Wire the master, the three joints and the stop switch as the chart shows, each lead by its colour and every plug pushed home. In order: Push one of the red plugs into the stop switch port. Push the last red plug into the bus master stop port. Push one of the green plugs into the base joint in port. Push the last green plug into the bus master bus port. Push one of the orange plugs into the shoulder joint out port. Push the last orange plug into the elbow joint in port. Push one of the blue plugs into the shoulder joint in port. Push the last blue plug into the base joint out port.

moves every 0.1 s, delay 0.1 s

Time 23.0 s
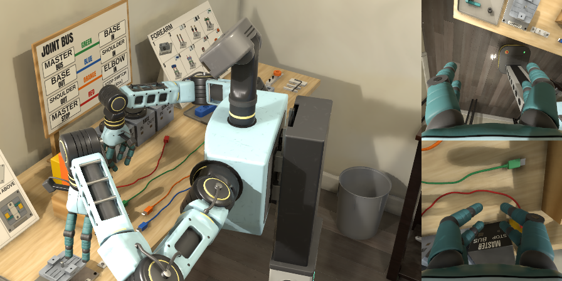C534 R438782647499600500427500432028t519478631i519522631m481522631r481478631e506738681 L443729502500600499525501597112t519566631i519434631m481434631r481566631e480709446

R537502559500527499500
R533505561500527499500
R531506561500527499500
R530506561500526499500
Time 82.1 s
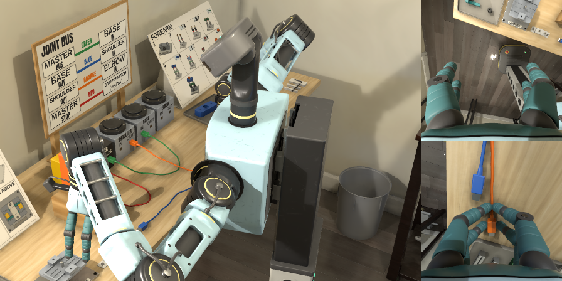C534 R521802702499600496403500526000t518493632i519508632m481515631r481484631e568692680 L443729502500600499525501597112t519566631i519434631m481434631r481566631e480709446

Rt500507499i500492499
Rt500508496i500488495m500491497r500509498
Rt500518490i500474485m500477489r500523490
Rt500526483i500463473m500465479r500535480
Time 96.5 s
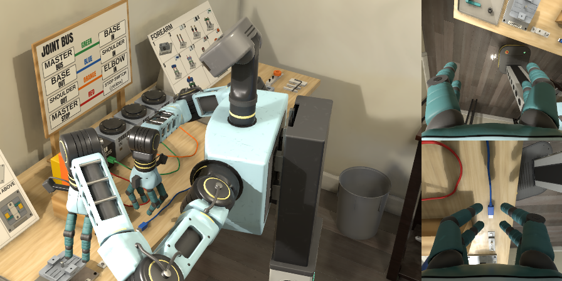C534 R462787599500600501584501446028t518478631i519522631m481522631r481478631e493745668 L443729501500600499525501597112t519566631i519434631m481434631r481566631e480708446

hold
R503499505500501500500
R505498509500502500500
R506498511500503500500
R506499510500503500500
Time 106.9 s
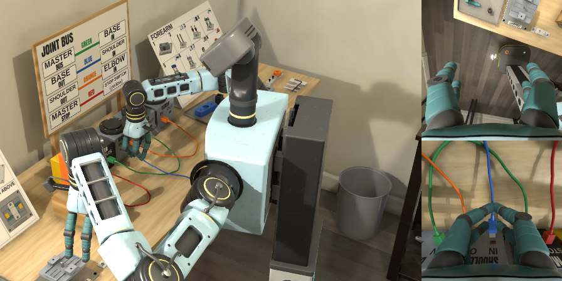C534 R449793672501600500448500415000t518498631i519507632m481514630r481488630e523732689 L443729502500600499525501597112t519566631i519434631m481434631r481566631e480709446

R496499503
R495500503499498498500
R495500504
R495500503499499498500
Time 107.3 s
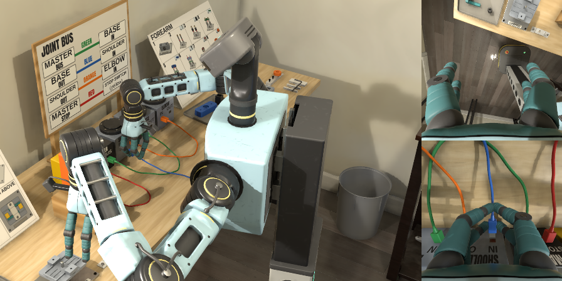C534 R447793673503600498449500414000t518498631i519507632m481514630r481488630e521732688 L443729502500600499525501597112t519566631i519434631m481434631r481566631e480709446

R495499503
R495499503
R495499503
R495500504
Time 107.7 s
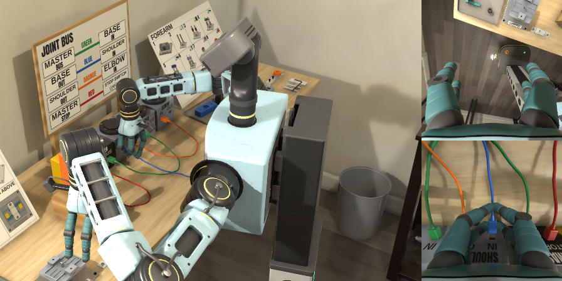C534 R445793674505600497450500414000t518498631i519507632m481514630r481488630e519733687 L443729502500600499525501597112t519566631i519434631m481434631r481566631e480709446

R495500504
R495500503
R495499503
R495499503
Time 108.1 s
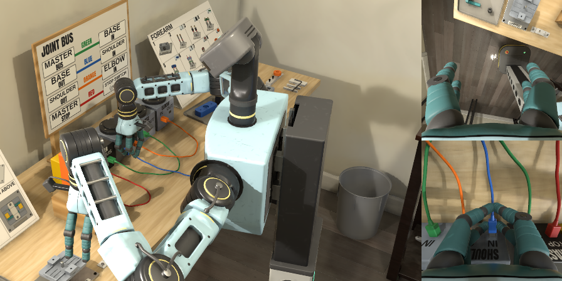C534 R443793676505600497450500414000t518498631i519507632m481514630r481488630e517734687 L443729502500600499525501597112t519566631i519434631m481434631r481566631e480709446

R494499504
R494499504
R493499505
R492499505
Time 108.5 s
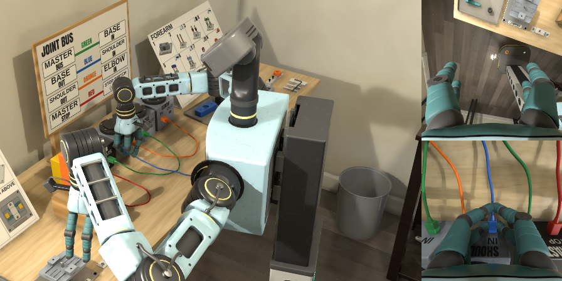C534 R442793676505600497450500414000t518498631i519507632m481514630r481488630e515734686 L443729501500600499525501597112t519566631i519434631m481434631r481566631e480709446

R491500506
R492499506
R491499506t500525483
R489500507
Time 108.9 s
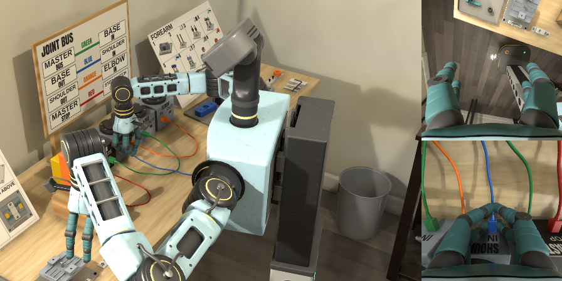C534 R441793677506600497450500414000t518498631i519507632m481514630r481488630e514734686 L444729501500600499525501597112t519566631i519434631m481434631r481566631e480709446

R499501501500500500500
R500501501500500501500
R500501501
hold
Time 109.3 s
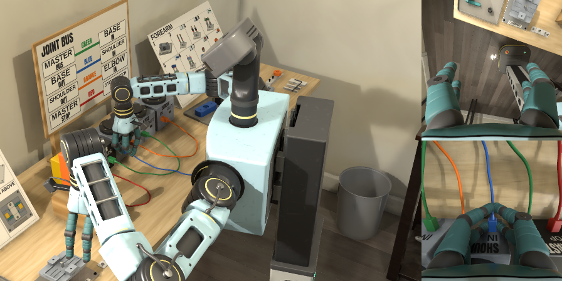C534 R441793677506600497450500414000t518498631i519507632m481514630r481488630e514734686 L443729501500600499525501597112t519566631i519434631m481434631r481566631e480709446

hold
hold
R501500500501500501500
R503500499
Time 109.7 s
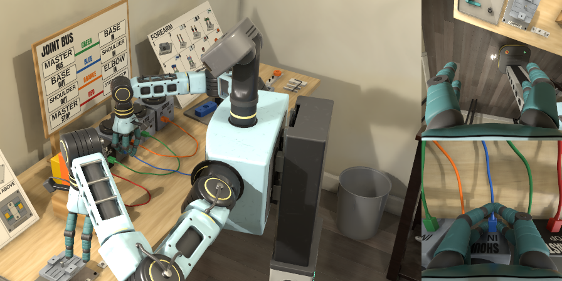C534 R441793677505600497450500414000t518498631i519507632m481514630r481488630e514734686 L443729501500600499525501597112t519566631i519434631m481434631r481566631e480709446

hold
hold
hold
Rt500525484i500463472m500466479
Rt500515490i500473482m500475486r500525486
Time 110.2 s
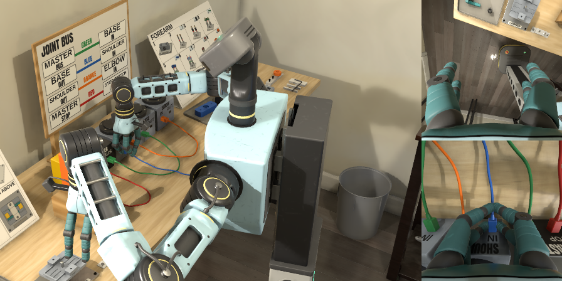C534 R441793677504600498450500414000t518498631i519507632m481514630r481488630e515734686 L443729502500600499525501597112t519566631i519434631m481434631r481566631e480709446

R502499499t500496497i500495494m500493496r500506496
Rt500483500i500513499m500506501r500492501
Rt500480501i500515500m500508501r500489501
Ri500516501m500509501r500489501
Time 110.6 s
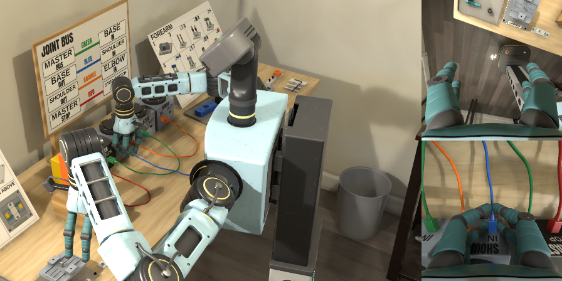C534 R441793677505600498450500414013t518485631i519514631m481518631r481483631e516734686 L443729502500600499525501597112t519566631i519434631m481434631r481566631e480709446

Rt500493500i500509500m500506500r500493500
Ri500503500m500502500r500498500
R501498500
R504490498500500502500
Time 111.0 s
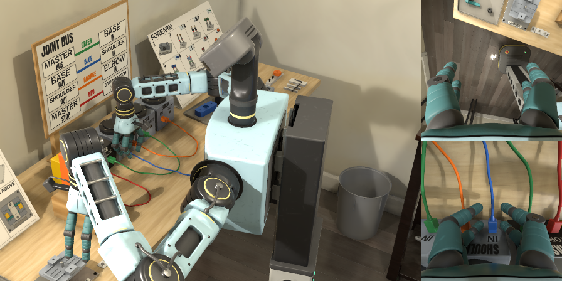C534 R441793677505600498450500414028t518478631i519522631m481523631r481477631e516734686 L443729502500600499525501597112t519566631i519434631m481434631r481566631e480709446

R508481496501501503500
R513477493501502503500
R518479493501504502500
R529482496501509501500
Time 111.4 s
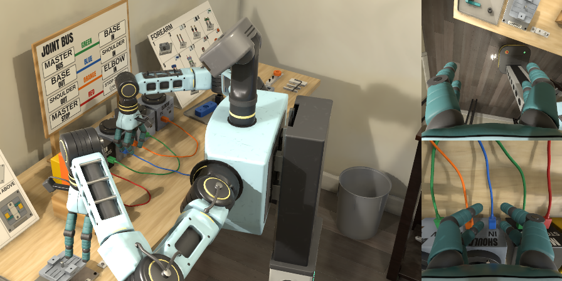C534 R445786675501600499448500415028t518478631i519522631m481522631r481478631e520731688 L443729502500600499525501597112t519566631i519434631m481434631r481566631e480709446

R540485499500517500500
R552487504500525499500
R560489508499531499500
R564493511499533499500
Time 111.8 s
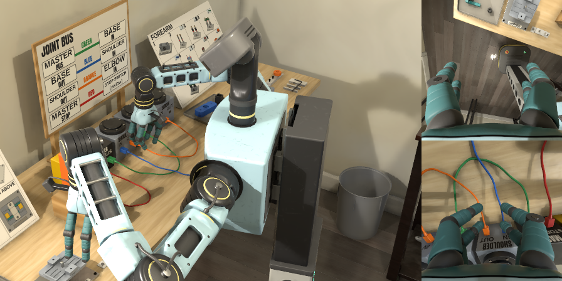C534 R461781675500600500428500431028t518478631i519522631m481522631r481478631e536723692 L443729502500600499525501597112t519566631i519434631m481434631r481566631e480709446

R564496513499535499500
R563501515499535499500
R563504517499535499500e552451483
R564507518499535499500
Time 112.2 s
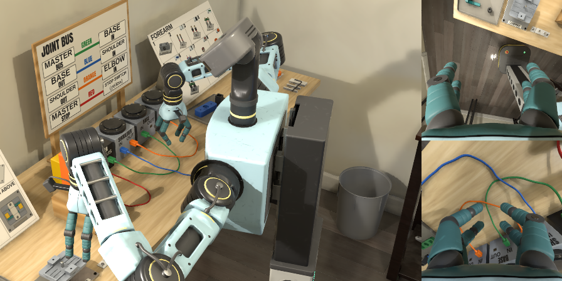C534 R480781679500600499408500461028t518478631i519522631m481522631r481478631e551709690 L443729502500600499525501597112t519566631i519434631m481434631r481566631e480709446

R564507519499536499500
R564507518499535499500
R563506517500535500500
R562506517500534500500
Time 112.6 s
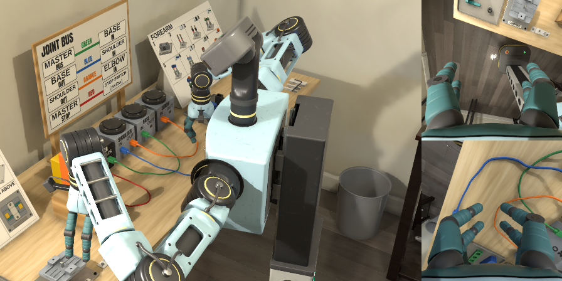C534 R506784686500600499400500508028t518478631i519522631m481522631r481478631e571690678 L443729502500600499525501597112t519566631i519434631m481434631r481566631e480708446

R559506516500532499500
R550505514500527499500
R538503510500520499500
R522502506500512499500
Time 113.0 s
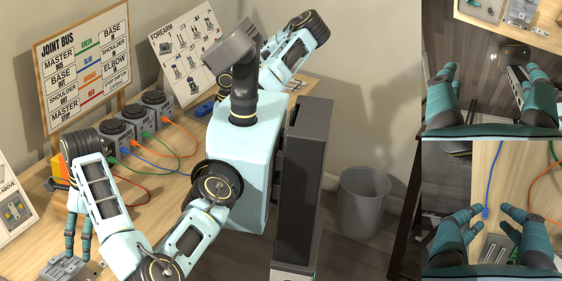C534 R523786690499600499408500539028t518478631i519522631m481522631r481478631e577684670 L443729502500600499525501597112t519566631i519434631m481434631r481566631e480708446

hold
hold
hold
hold
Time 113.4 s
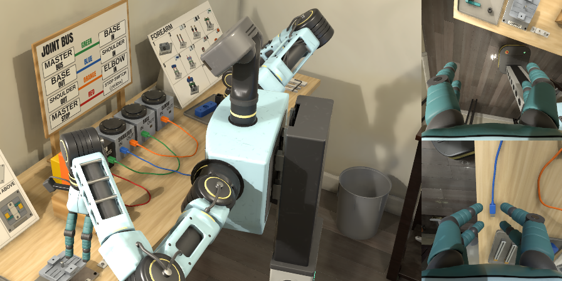C534 R526786691500600499411501545028t518478631i519522631m481522631r481478631e578682667 L443729502500600499525501597112t519566631i519434631m481434631r481566631e480708446

R500508498499500501500
R499517498
R498527497498500501500e492514515
R499532497498500501500e491517517
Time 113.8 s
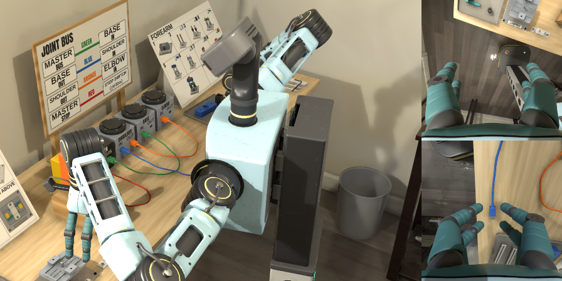C534 R526791690499600497411500545028t518478631i519522631m481522631r481478631e577684670 L443729502500600499525501597112t519566631i519434631m481434631r481566631e480708446

R499532498
R499527498
R500518499
Rt500504500i500495500m500495500r500505500
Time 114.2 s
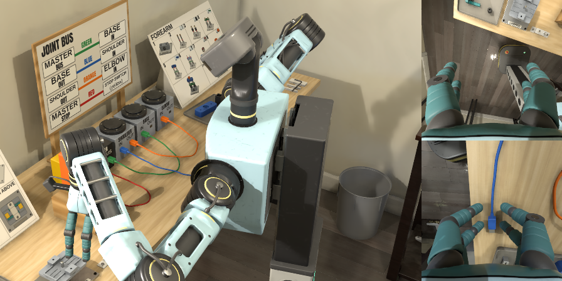C534 R525801689499600496411501545028t518478631i519522631m481522631r481478631e574689675 L443729502500600499525501597112t519566631i519434631m481434631r481566631e480708446

hold
R501500499t500504500i500495500m500495500
Rt500504500i500495500m500495500r500505500
Rt500504500i500495500m500495500r500505500
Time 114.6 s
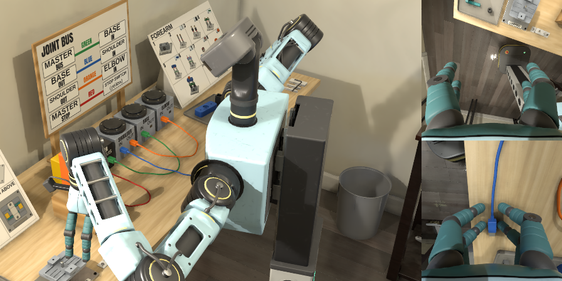C534 R525802689498600496411500545018t518483631i519517631m481517631r481483631e573690676 L443729502500600499525501597112t519566631i519434631m481434631r481566631e480708446

R500500500t500504500i500495500m500495500r500505500
Rt500504500i500495500m500495500r500505500
Rt500504501i500495500m500500499r500500499
Rt500504501i500495500m500500499r500500499
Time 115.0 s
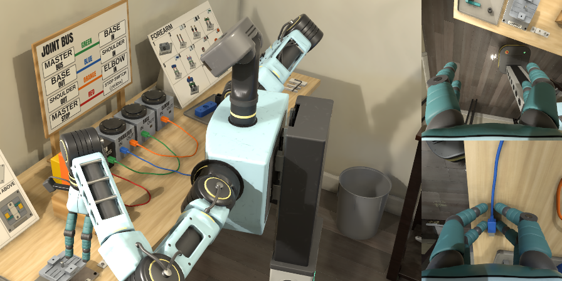C534 R525802689498600496411500545009t518487631i519512631m481515632r481485632e573690676 L443729502500600499525501597112t519566631i519434631m481434631r481566631e480708446

Rt500505500i500495500
Rt500506500i500495500
Rt500506499i500495499m500501500r500499500
Rt500506499i500494499
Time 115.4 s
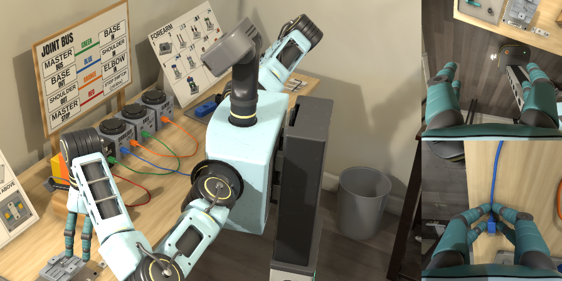C534 R525802689498600496411500546000t518492632i519508632m481515631r481484631e573690676 L443729502500600499525501597112t519566631i519434631m481434631r481566631e480708446

Rt500507499i500493499
Rt500503499i500495499
Rt500511494i500484492m500486495r500514495
Rt500521488i500470481m500472486r500528486
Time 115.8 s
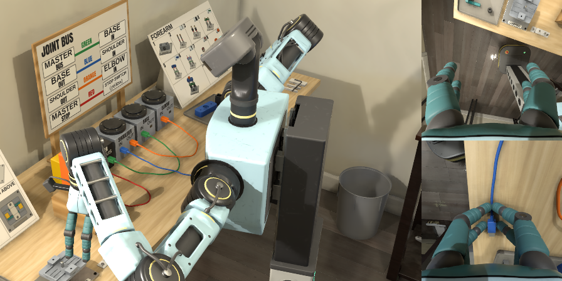C534 R525802689498600496411500546000t518493633i519508633m481516631r481484631e573690676 L443729502500600499525501597112t519566631i519434631m481434631r481566631e480708446

Rt500527482i500462471m500464478r500536478
Rt500527483
Ri500464473
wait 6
R501498500
R499489501500498500500
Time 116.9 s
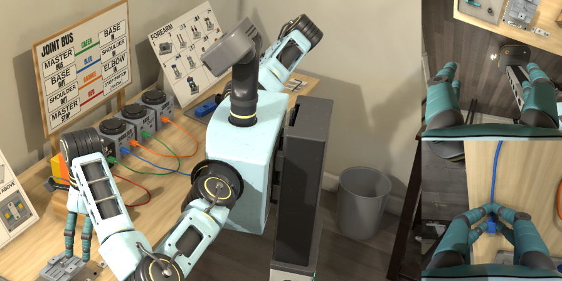C534 R525802689498600496411500545000t518495631i519505631m481513630r481487630e573690676 L443729502500600499525501597112t519566631i519434631m481434631r481566631e480708446

R497477502501494500500
R492463503502489500500
R488454504502485500500
R479456506502478499500
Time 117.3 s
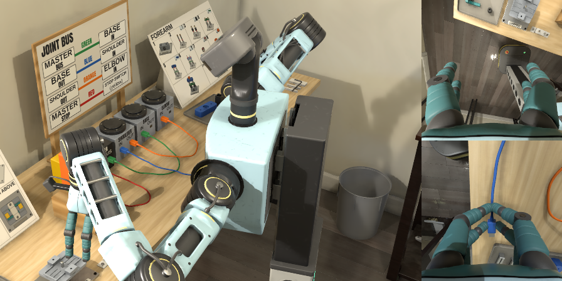C534 R524793690499600498407500538000t518495631i519505631m481513630r481487630e576685671 L443729502500600499525501597112t519566631i519434631m481434631r481566631e480708446

R471465508501471499500
R464478509501466500500
R460489510500465500500
R459495510500465500500
